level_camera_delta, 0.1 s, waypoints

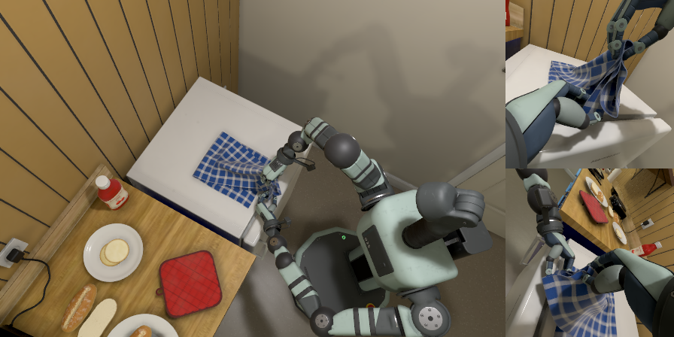R 126 1271 490, 0 100 0, -81 -1 -59, 0, tips 15 41 101, 17 53 106, 3 50 105, -11 46 102. L 133 1371 469, 41 31 86, 90 0 -44, 10, tips 13 -28 104, 18 -50 105, 4 -52 105, -11 -51 102. Camera 1417, 4 92 39, 100 -5 0

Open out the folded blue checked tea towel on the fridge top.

R500500500500500500500t501514492i499482493m501493497r500500499 L502500499500500500492t500497500i500505500m500505500r500505500
